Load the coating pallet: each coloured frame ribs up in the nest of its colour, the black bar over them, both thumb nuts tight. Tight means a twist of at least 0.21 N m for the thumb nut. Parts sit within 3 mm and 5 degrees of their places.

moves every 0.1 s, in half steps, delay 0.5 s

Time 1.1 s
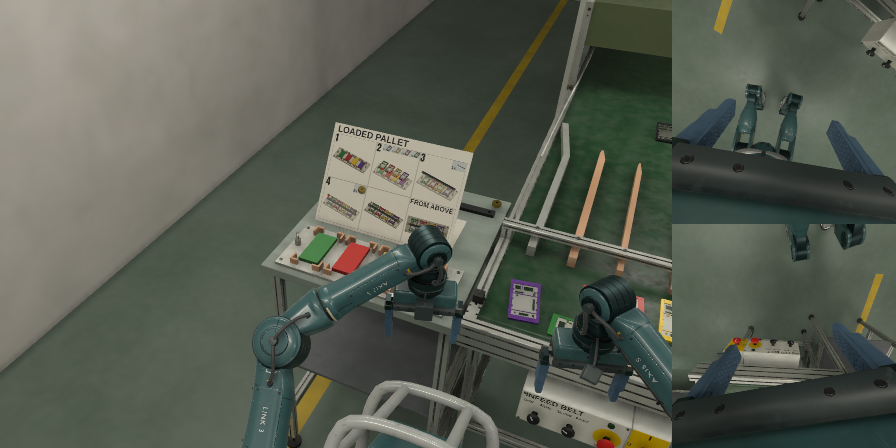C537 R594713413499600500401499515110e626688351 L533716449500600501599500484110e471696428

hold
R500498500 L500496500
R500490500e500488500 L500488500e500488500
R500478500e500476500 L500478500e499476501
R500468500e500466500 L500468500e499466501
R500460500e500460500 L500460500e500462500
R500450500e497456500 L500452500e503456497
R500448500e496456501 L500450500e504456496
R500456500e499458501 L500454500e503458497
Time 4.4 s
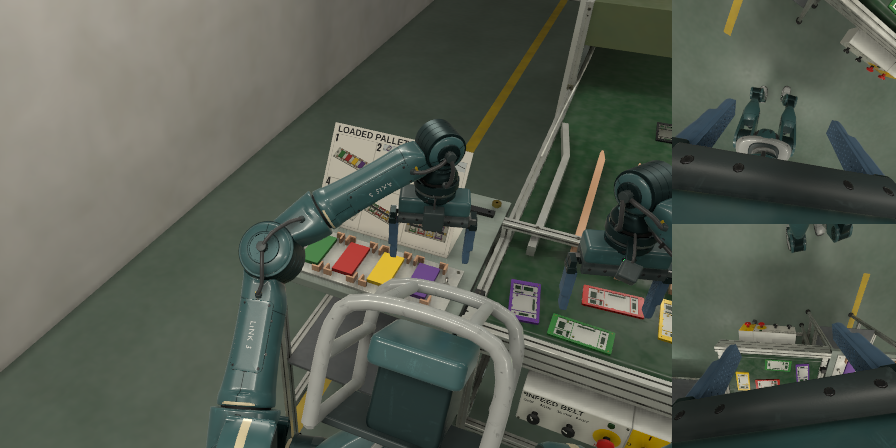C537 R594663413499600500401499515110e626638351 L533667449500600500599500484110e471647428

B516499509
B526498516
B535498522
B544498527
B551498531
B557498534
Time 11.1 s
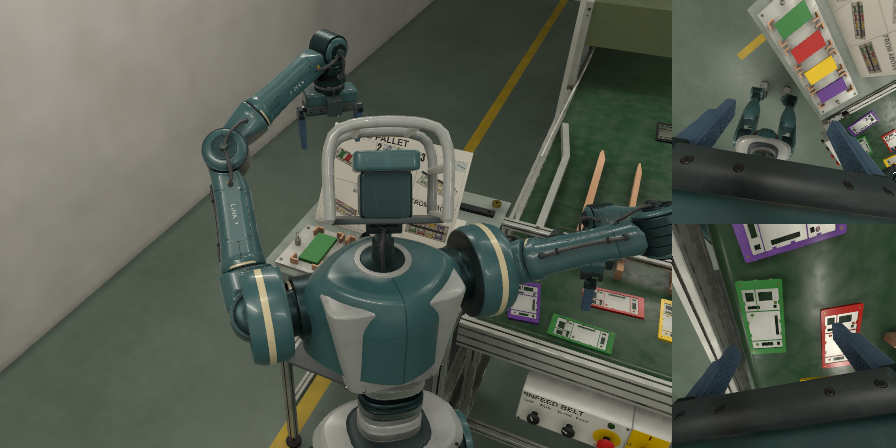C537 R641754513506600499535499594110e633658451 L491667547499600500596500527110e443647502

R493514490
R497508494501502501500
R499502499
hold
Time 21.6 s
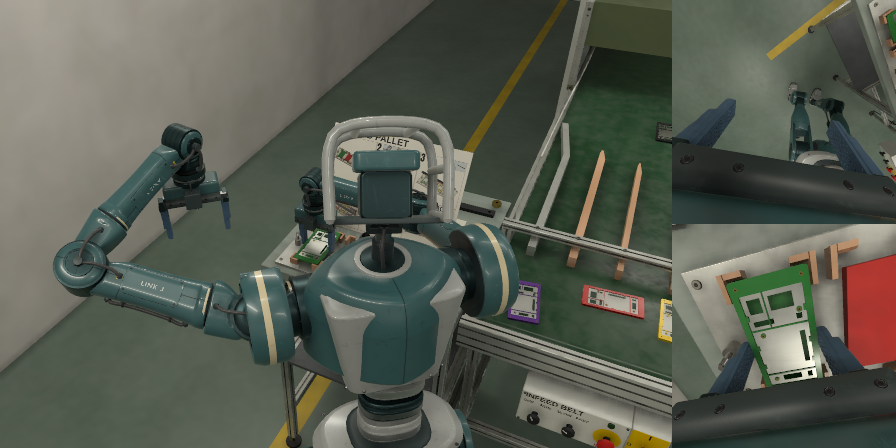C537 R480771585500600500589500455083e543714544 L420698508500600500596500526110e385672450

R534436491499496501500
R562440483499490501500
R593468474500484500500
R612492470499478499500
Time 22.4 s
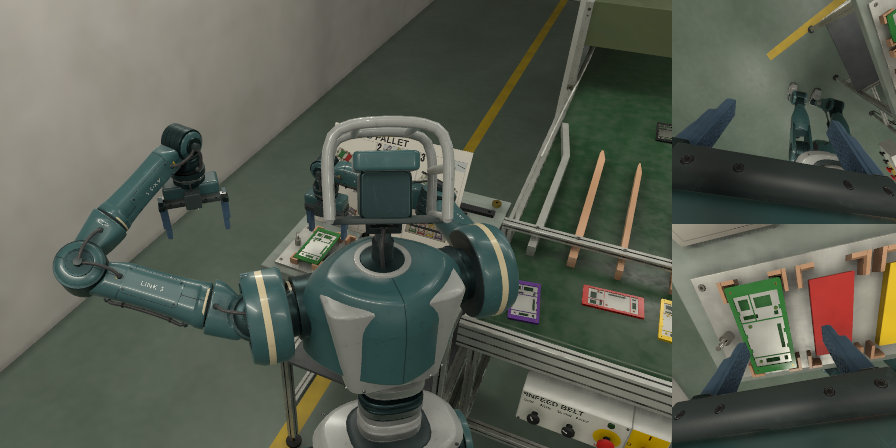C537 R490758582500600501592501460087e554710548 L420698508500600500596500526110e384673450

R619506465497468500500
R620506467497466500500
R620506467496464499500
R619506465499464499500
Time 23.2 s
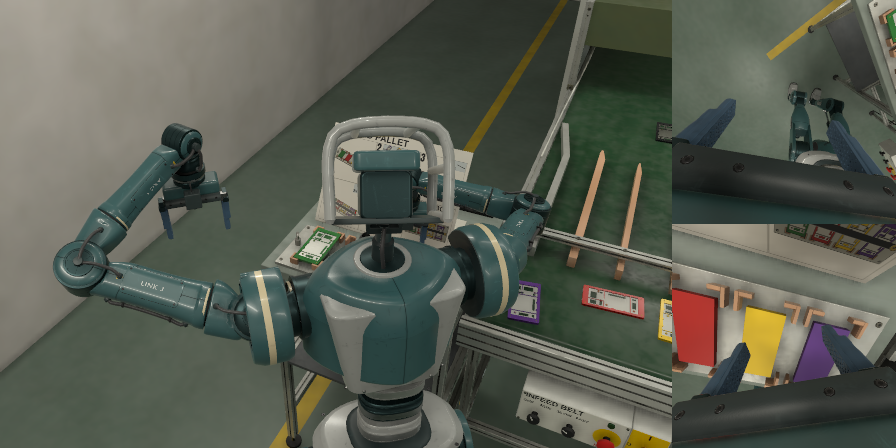C537 R545759567499600500600501507087e613711535 L420698508500600500596500526110e385673450

R617504467499464499500
R617506467497464500500
R617506467499464501500
R617504467500464500500
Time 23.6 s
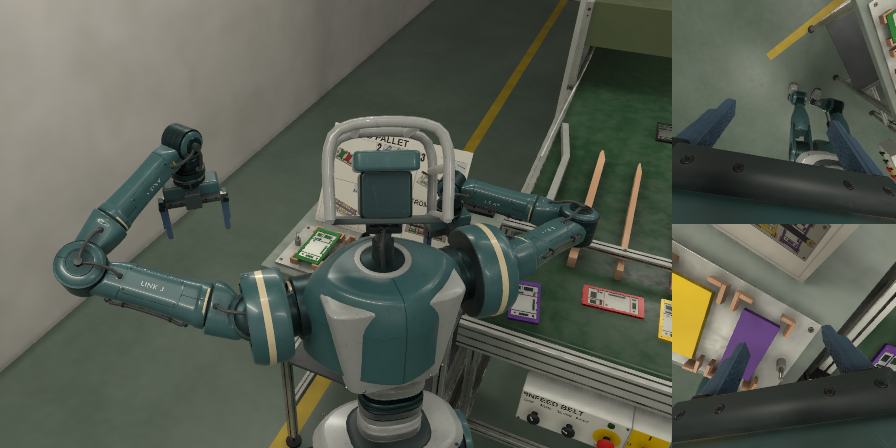C537 R571760559499600500594501534087e633705516 L420698508500600500596500526110e385673450

R619504465499464499500
R619504465499466499500e508464424
R617506467500468500500
R614506467499468501500
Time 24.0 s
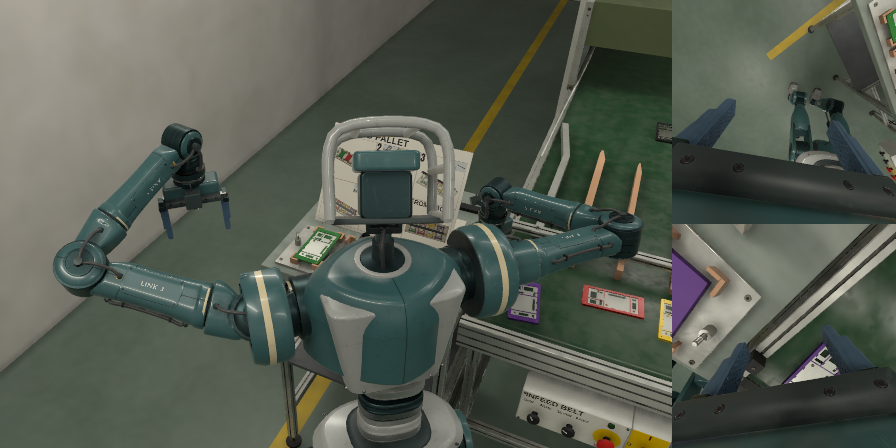C537 R597761552499600500581501558087e644694495 L420698508500600500596500526110e385673450

R616504465497470500500
R614504467500472500500
R609504470500474500500e497492469
R599504471500478500500e498500479
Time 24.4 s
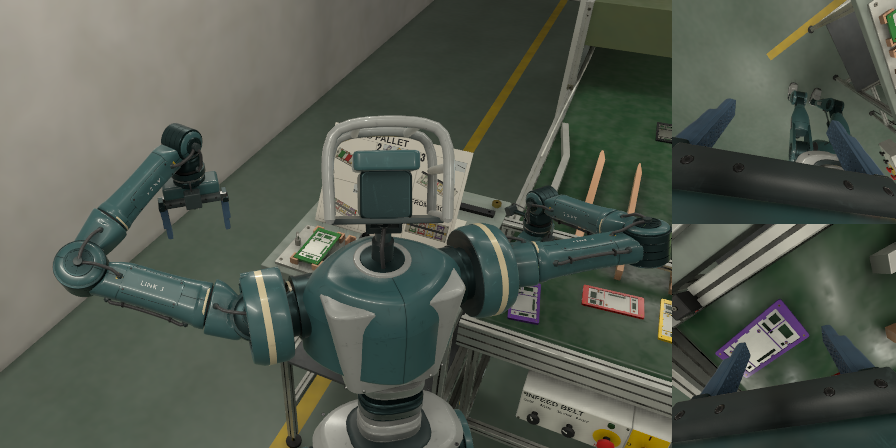C537 R620762546500600500566500575087e646687481 L420698508500600500596500526110e385672450

R583504475499484499500e500504486
R568502480499488499500
R552502484500492500500
R537502488500496500500
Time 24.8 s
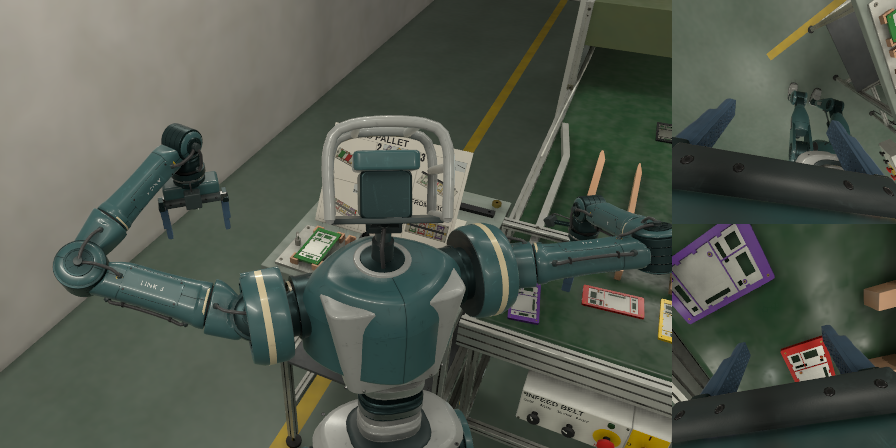C537 R649763538499600500546501589087e645681469 L420698508500600500596500526110e384673450

R518500496
hold
hold
R506514500
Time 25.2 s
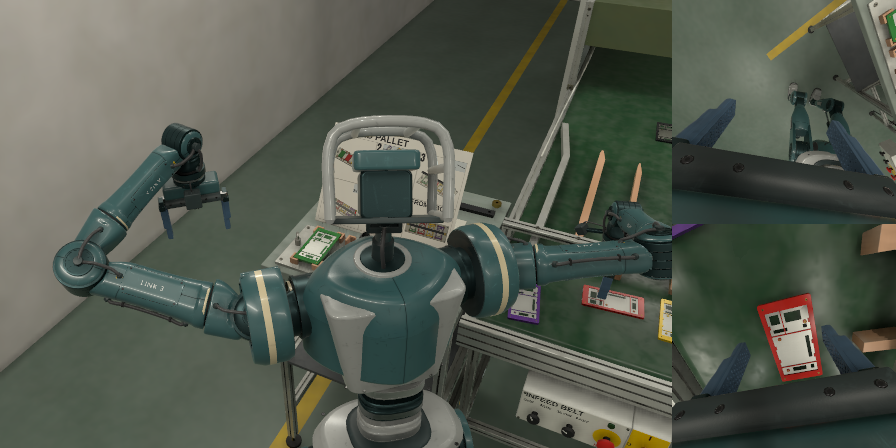C537 R663764534499600500537501593087e645682467 L420698508500600500596500526110e384672450

R516528498
R518536498501500499500
R516540498
R510538499
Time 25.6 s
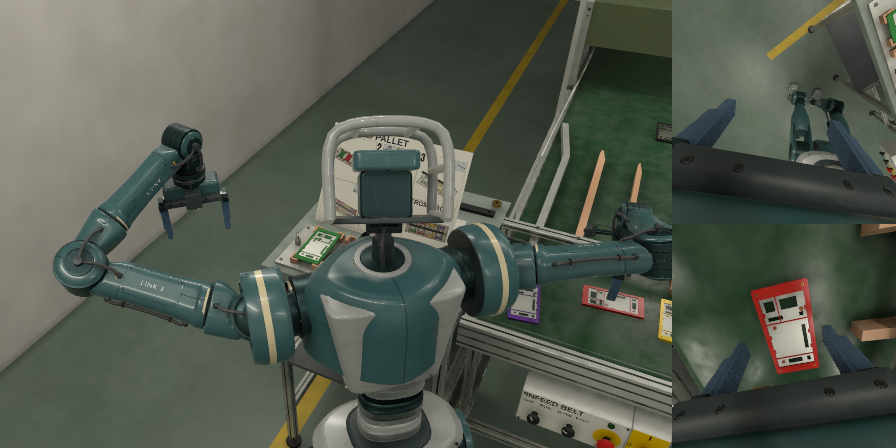C537 R667764533499600500536501593087e645682467 L420698508500600500596500526110e384672450

R506532500
R503522500
R500514500
hold
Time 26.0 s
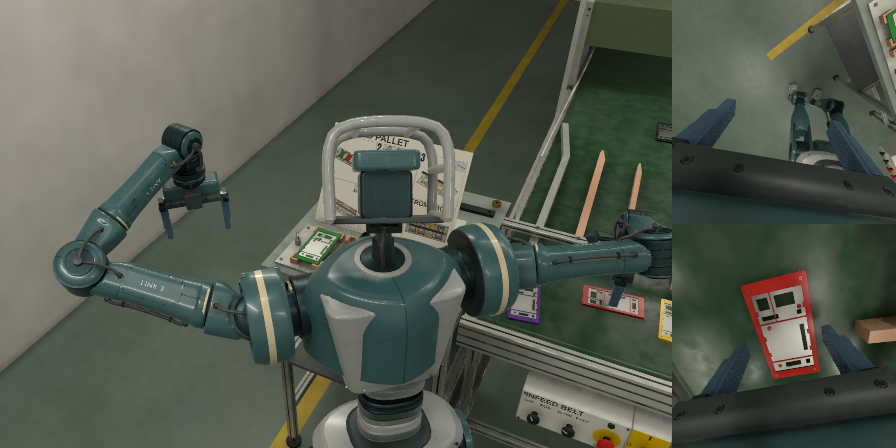C537 R670771533500600500537500593087e646684470 L420698508500600500596500526110e384672450

R500502500
R500500500499502499460
R500500500499502499460
R499500501500500500460
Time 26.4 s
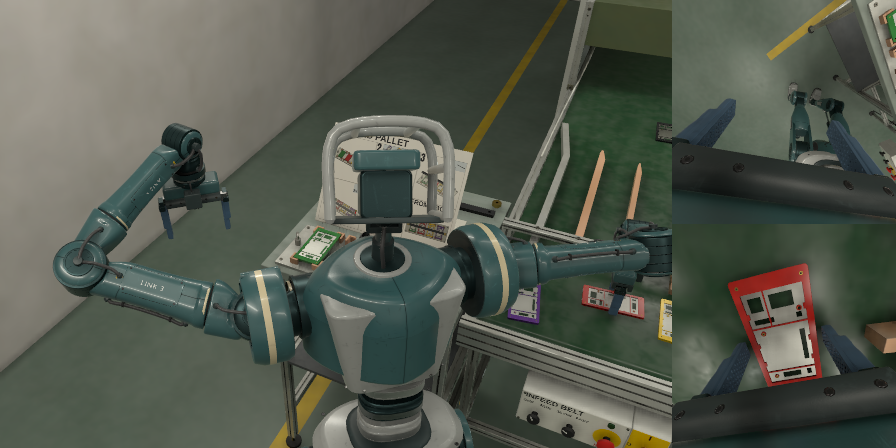C537 R671777533500600500537500593087e646685472 L420698508500600500596500526110e384672450

R500500500501498501460
R500500500500500500490
R500502500500500500490
R500502500500500500490
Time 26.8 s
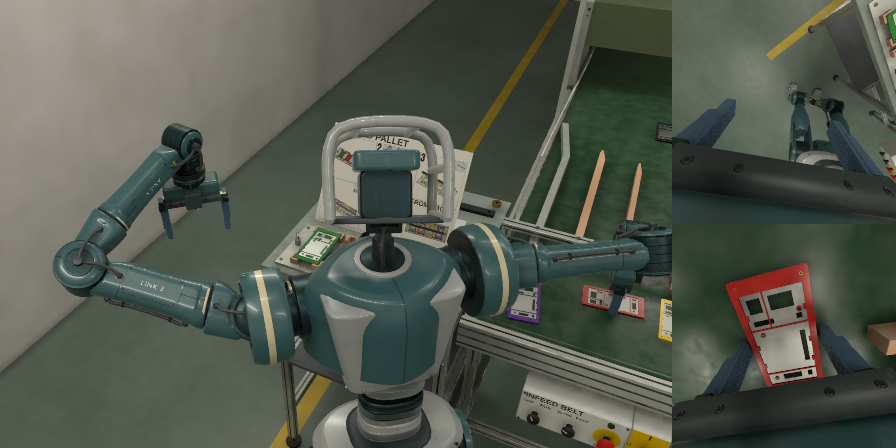C537 R671777533501600500538500593076e646685473 L420698508500600500596500526110e384672450

R500500500
hold
hold
hold
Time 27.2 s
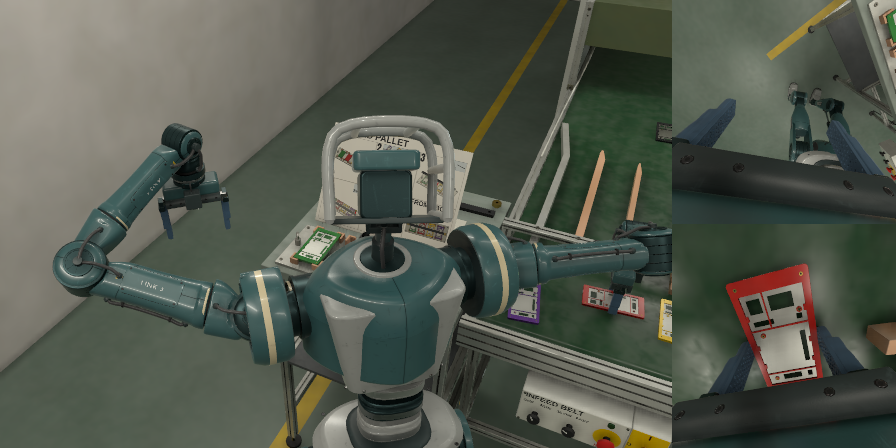C537 R671777533501600500537500593075e646685473 L420698508500600500596500526110e384672450

R500476500
R497450500e498494476
R483424503500508500500
R465412510500516500500
R431432519500522500500
R400462525500526500500
R384484529500528500500
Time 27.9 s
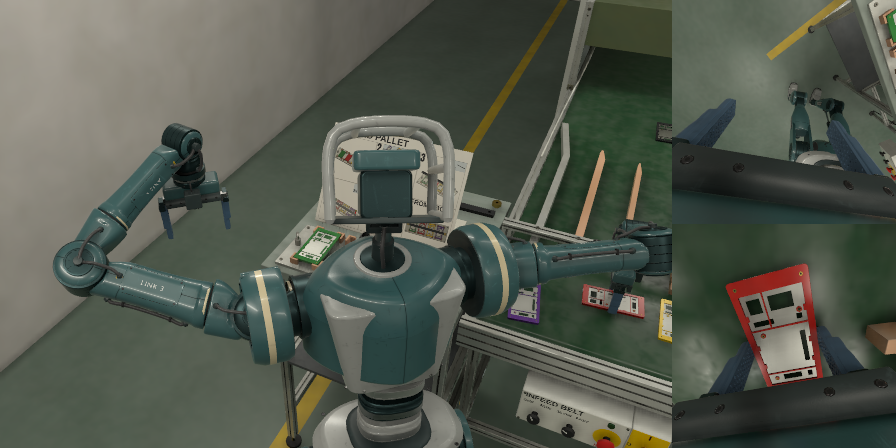C537 R671774533501600500537500593075e646684470 L420698508500600500596500526110e385672450

R381494529501532501500e503508520
R377500531501534501500
R379500532501534501500
R379500529501536501500
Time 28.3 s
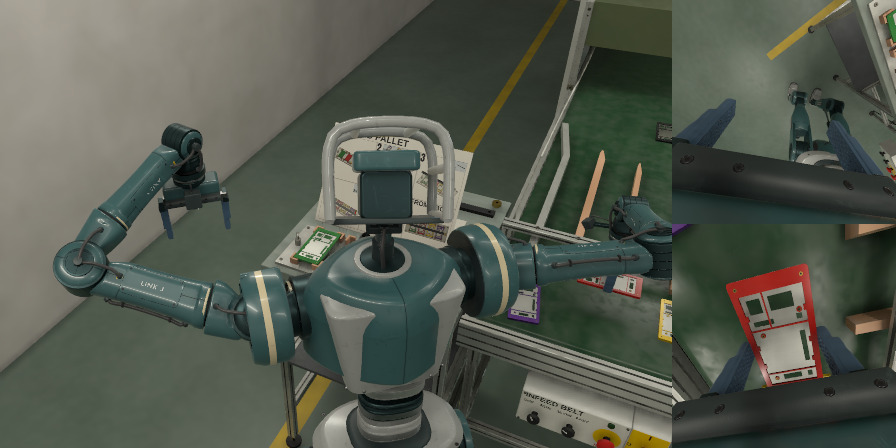C537 R659758536501600500549499587075e644679466 L420698508500600500596500526110e385672450

R379500529501538501500
R379500529500540500500
R379500532500540500500
R380500530501542501500
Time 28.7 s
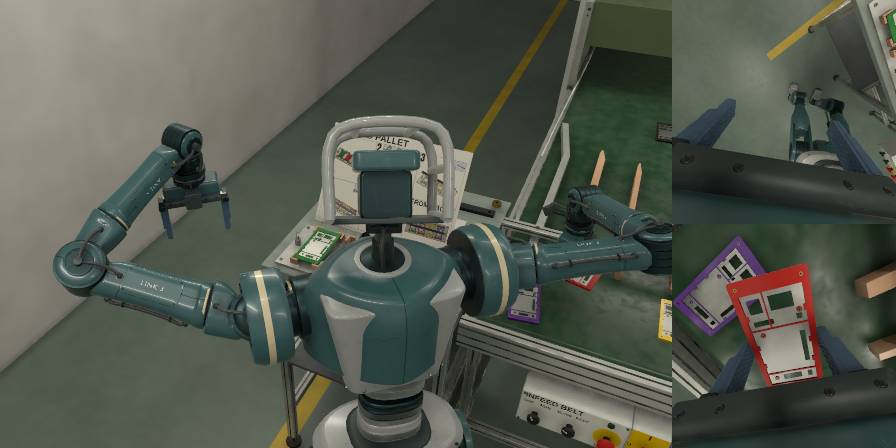C537 R632757542501600500568500573075e645681472 L420698508500600500596500526110e385672450

R380500530501542501500
R379500529501540501500
R379500529501540501500
R380498530503540500500e434552604
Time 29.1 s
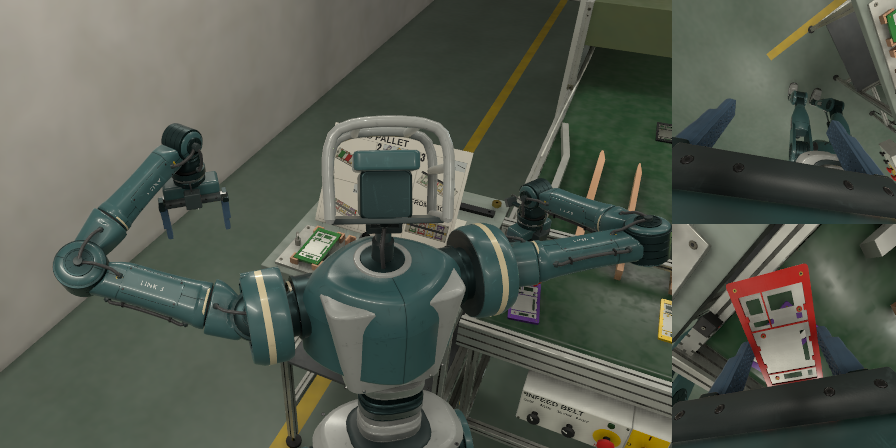C537 R609756547500600500584500554075e645687484 L420698508500600500596500526110e385672450

R379498529501540499500e421542602
R379500529500538500500
R379500529501536501500
R379500529501534501500
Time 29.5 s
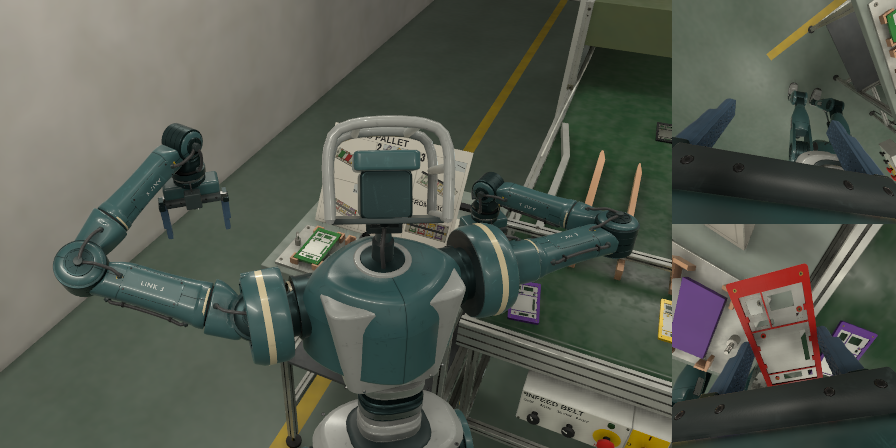C537 R579757554500600500598500522075e636704511 L420698508500600500596500526110e385672450

R379500529501534501500
R379500529501532501500
R380500528501528501500
R390504526503524500500
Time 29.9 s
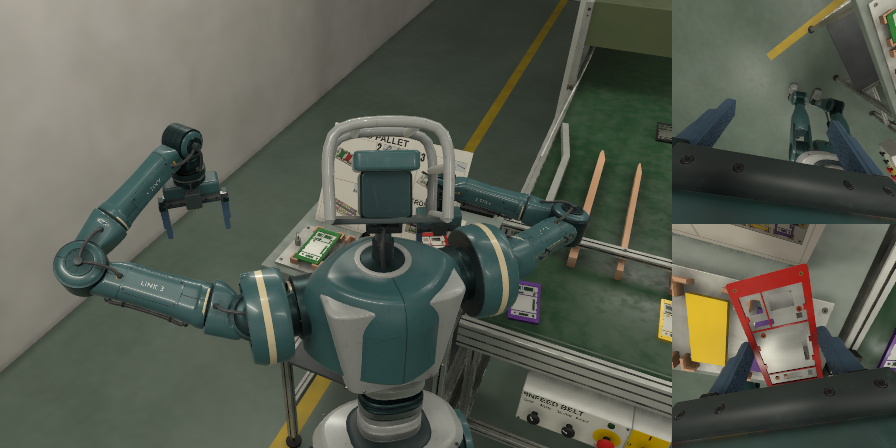C537 R555756560500600500600500496075e622710528 L420698508500600500596500526110e385672450

R403510522503520500500
R424522517501514501500
R446534514501508501500
R472538509
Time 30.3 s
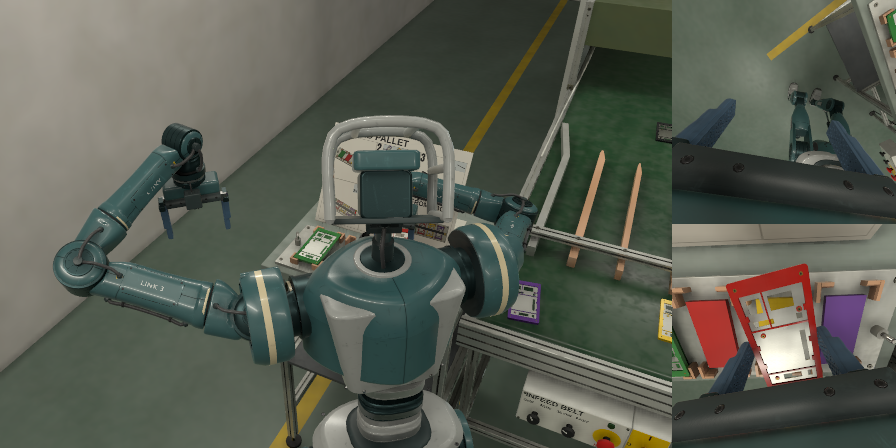C537 R525756567500600500595500468075e591716545 L420698508500600500596500526110e385672450

R490532504
R497518500
R500506500
hold
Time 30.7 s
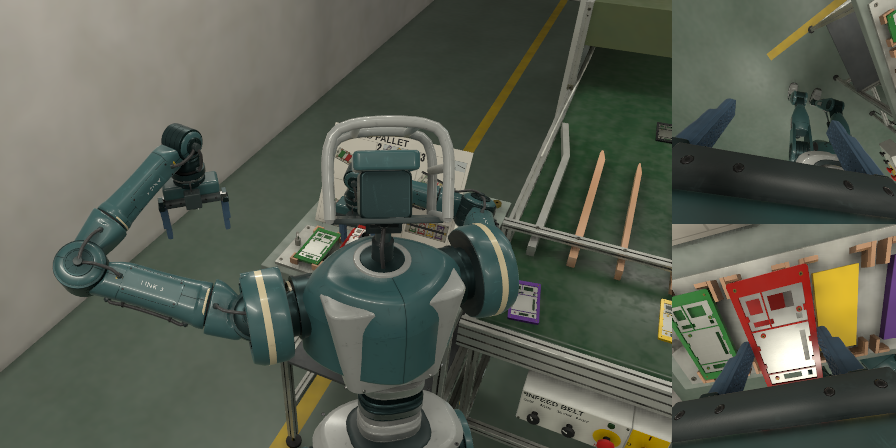C537 R507759571500600500590500456075e577717548 L420698508500600500596500526110e385672450

hold
R501502501
R503506503
R503508503
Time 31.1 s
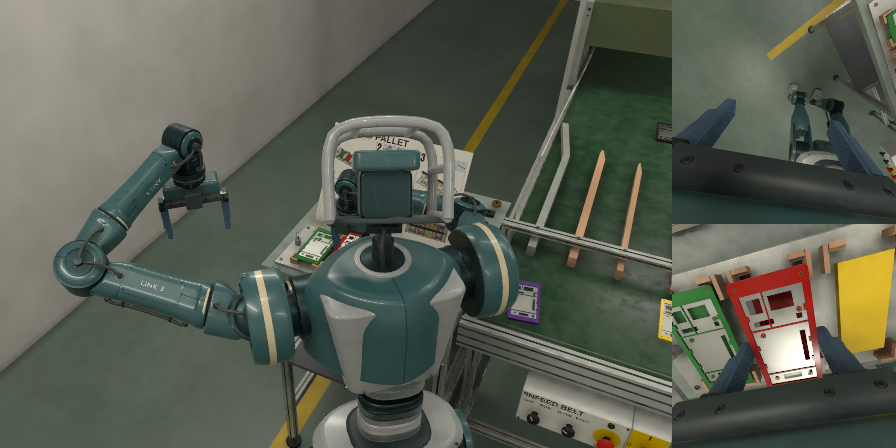C537 R503765572500600500589500455075e573719547 L420698508500600500596500526110e385672450

R503508503
R503508503
R501510501
R501510501
R500508500
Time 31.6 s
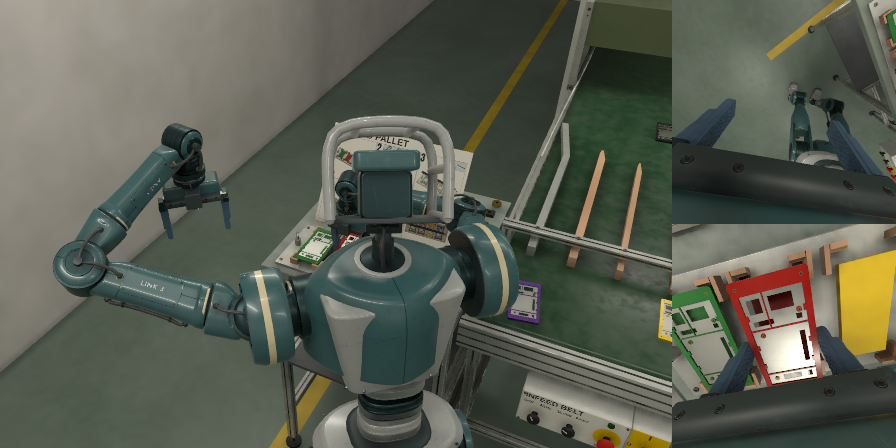C537 R503766573500600500589500455075e573720547 L420698508500600500596500526110e384672450

R500508500
R500510500
R500510500
R500508500
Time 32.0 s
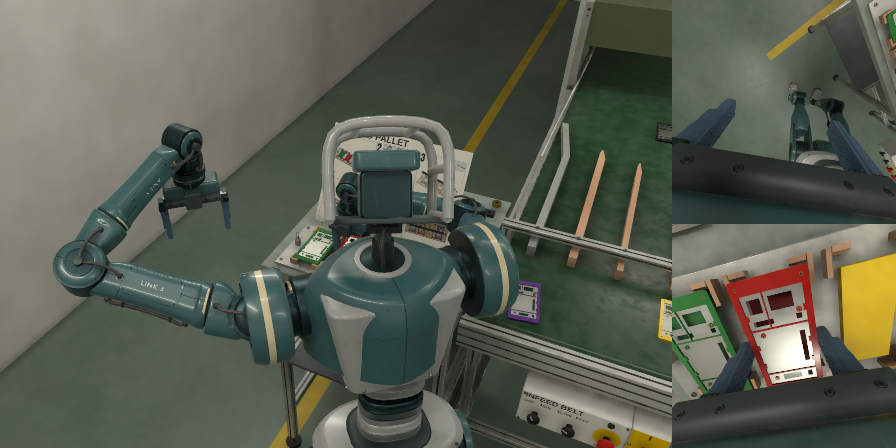C537 R504769573500600501589500455075e573721547 L420698508500600500596500526110e384672450

R500508500
R500510500
R500500500
hold
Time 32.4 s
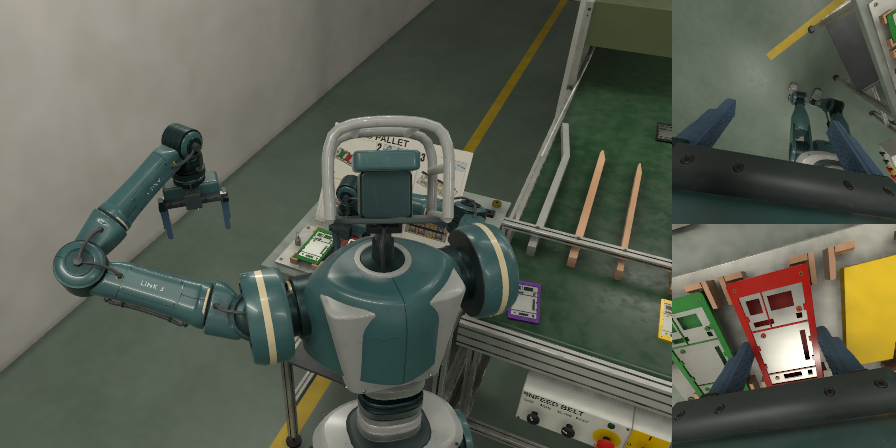C537 R504771573500600500589500455075e573721546 L420698508500600500596500526110e384672450

hold
R500498500
hold
hold
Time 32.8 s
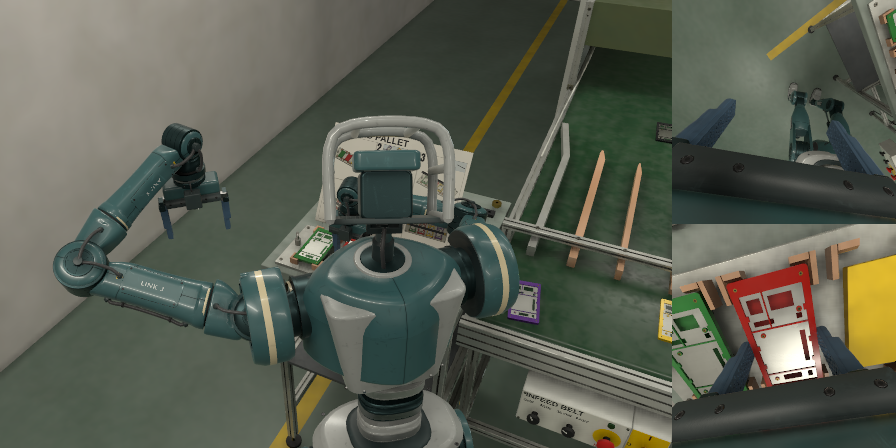C537 R504772573499600500589501455075e574722546 L420698508500600500596500526110e384672450

R500500500500500500514
R500500500500500500512
hold
hold
R500496500
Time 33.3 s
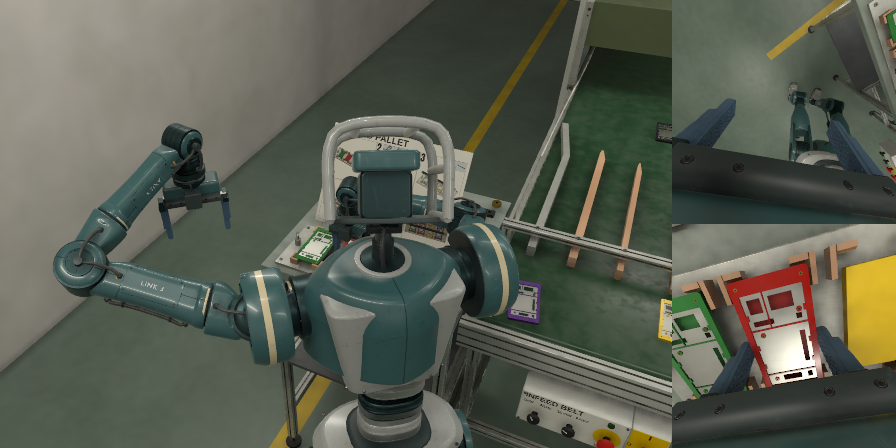C537 R504771573500600500589500455075e573722546 L420698508500600500596500526110e384672450

R500476500
R507454499
R531440491
R559438483
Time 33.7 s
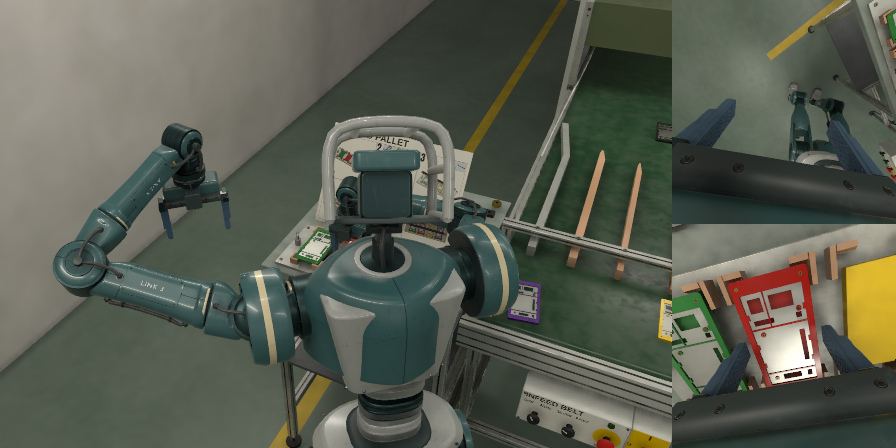C537 R504771573500600501589500455087e573722546 L420698508500600500596500526110e384672450

R589462475
R610490468
R619504465
R619506465497500500500
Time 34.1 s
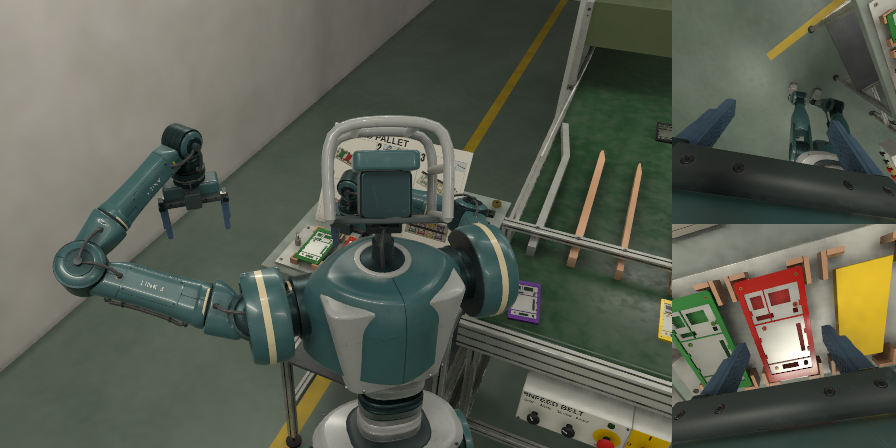C537 R506762572500600501589500455087e576718547 L420698508500600500596500526110e384672450

R619506465
R620506464
R619504465
R619504465
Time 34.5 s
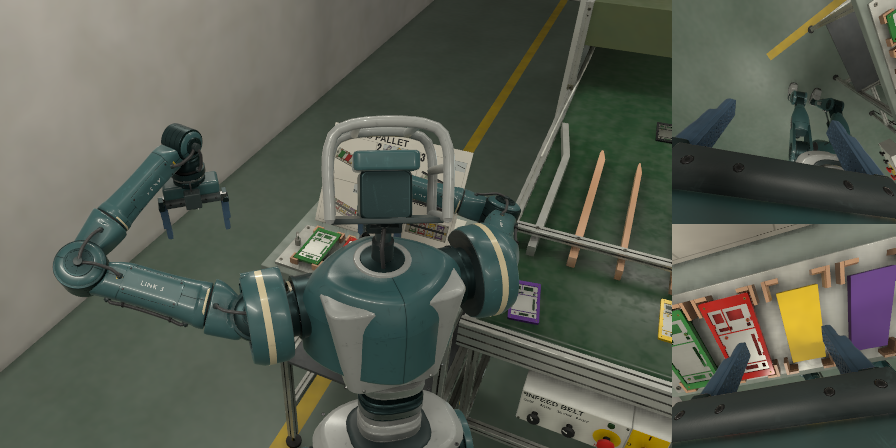C537 R529757566500600501589501455087e599717542 L420698508500600500596500526110e384672450

R619506465
R619506465
R617504467
R616504465497498500500
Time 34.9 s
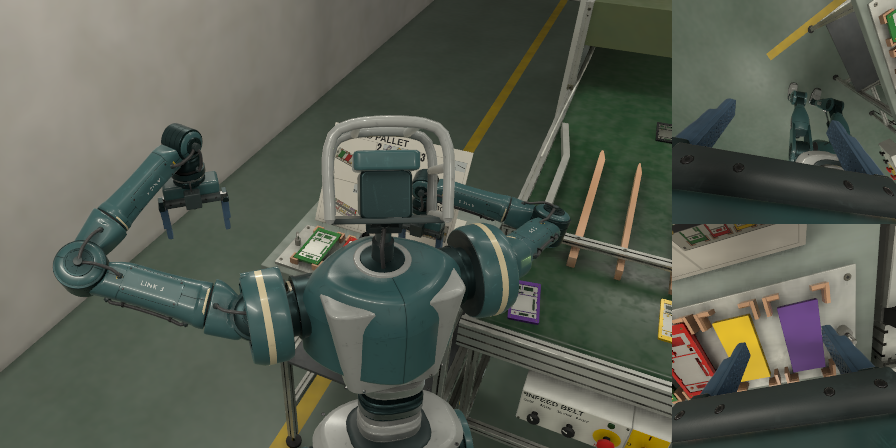C537 R552758559499600501589501455087e617714531 L420698508500600500596500526110e384672450

R617504464
R619504465
R619504465e511438407
R619504465
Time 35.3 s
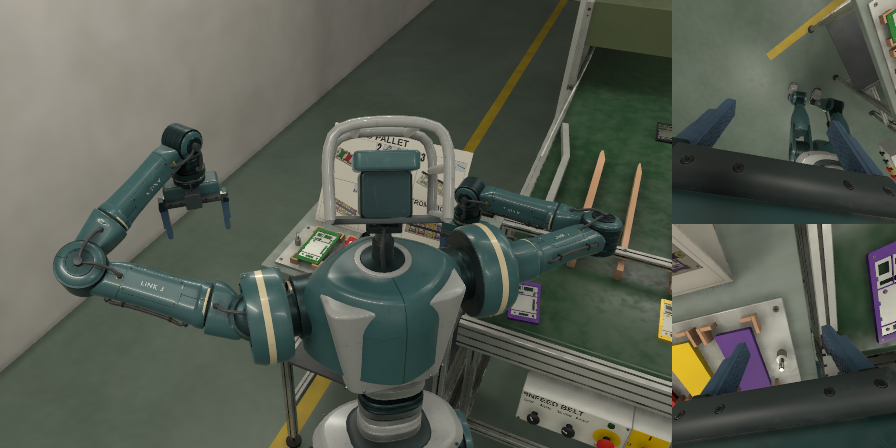C537 R578759552500600501589501455087e637704510 L420698508500600500596500526110e384672450

R619504465
R617504464
R617504464499498499500
R617504464e493484462
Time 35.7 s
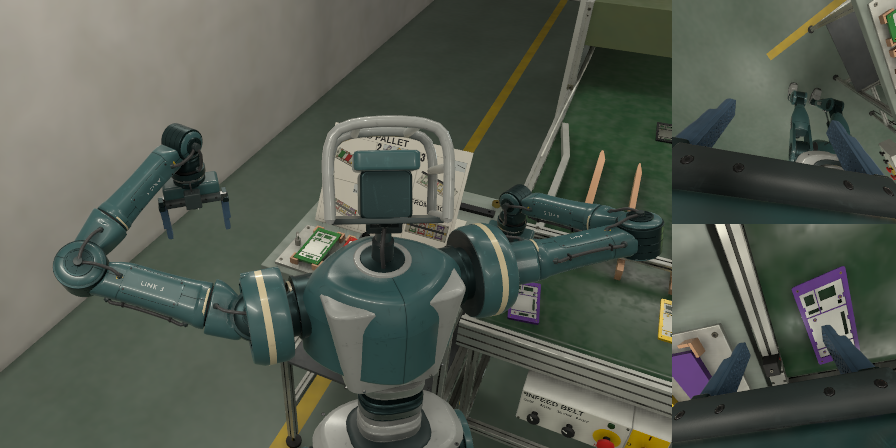C537 R607761543500600500590501456087e645684482 L420698508500600500596500526110e384672450

R616504465e496496468
R616504465499500501500e498502476
R617504464e500506486
R616506465e501510493
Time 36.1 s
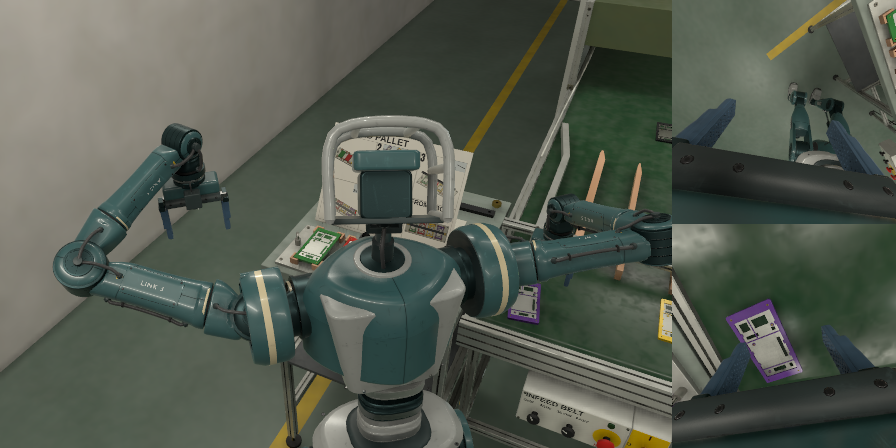C537 R633761536500600500590500456087e644675469 L420698508500600500596500526110e384672450

R616504465e504516501
R614504467e506518511
R607504468499498499500e507524518
R600504472e507530524
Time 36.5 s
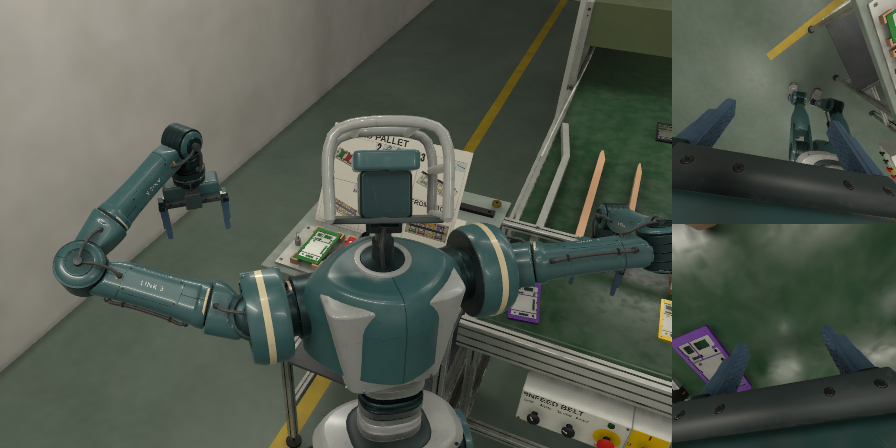C537 R656762529499600500590501456087e643675464 L420698508500600500596500526110e384672450

R586502475
R572502478
R555502484
R538502490
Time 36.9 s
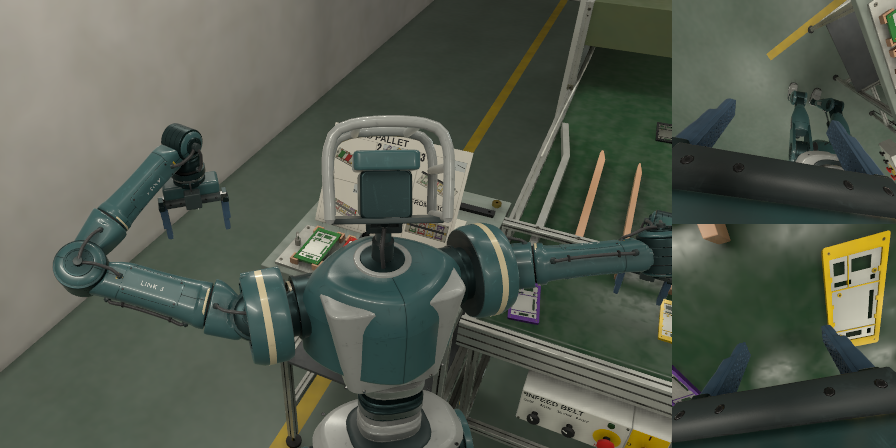C537 R685763521499600500590501456087e644680465 L420698508500600500596500526110e384672450

R521500496
hold
hold
R500500500
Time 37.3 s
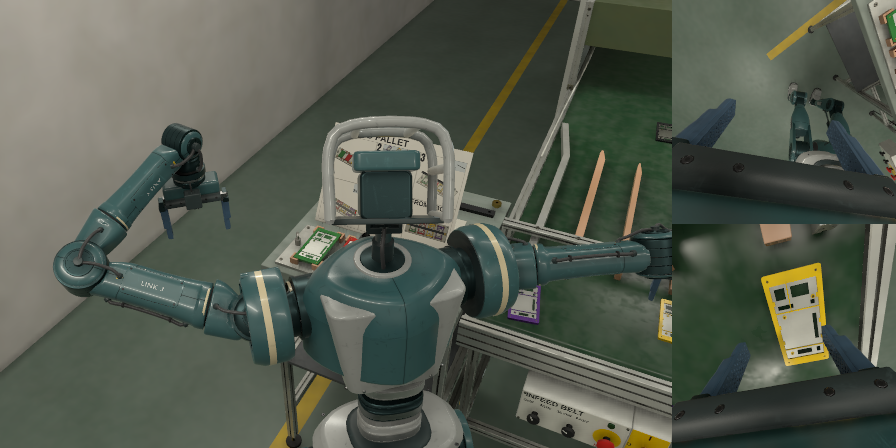C537 R700764517499600500590501457087e646685470 L420698508500600500596500526110e385673450

R500502500
R500514497
R497528494
R497538494
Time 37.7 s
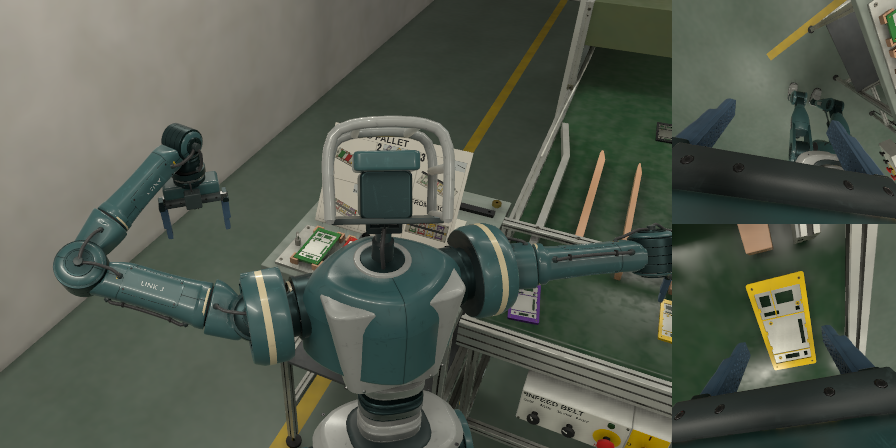C537 R704764516500600500590500457087e646687473 L420698508500600500596500526110e385673450

R497542494501502499500
R499538496
R500530497500500500500
R500522500
R500514500
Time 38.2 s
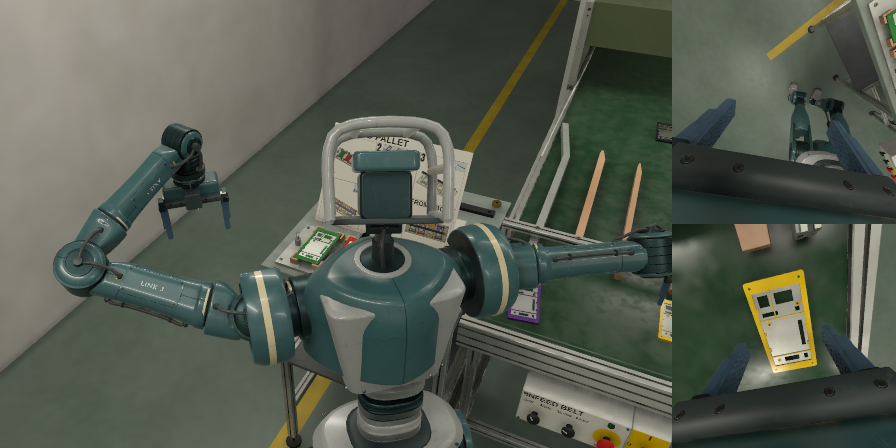C537 R703768515500600500590500456087e646688474 L420698508500600500596500526110e385673450

R500506500
hold
R500500500
R500500500500500500460
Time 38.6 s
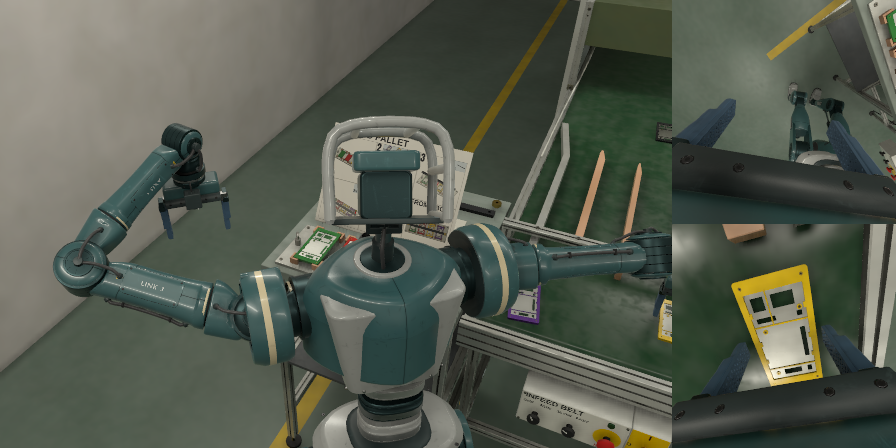C537 R703775514500600500590500456087e646690475 L420698508500600500596500526110e385673450

R500500500500500500460
R500500500500500500460
R500500500500500500460
R500500500500500500490
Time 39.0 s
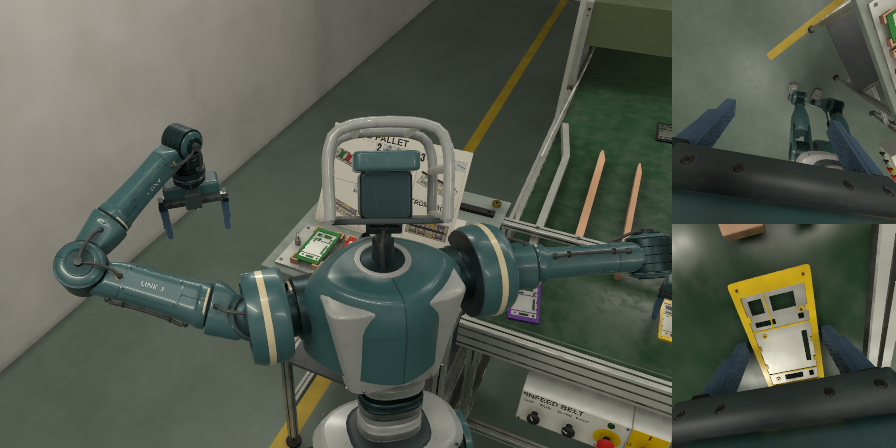C537 R703777514500600500590500456087e646691476 L420698508500600500596500526110e385673450

R500500500500500500490
R500500500500500500490
hold
hold
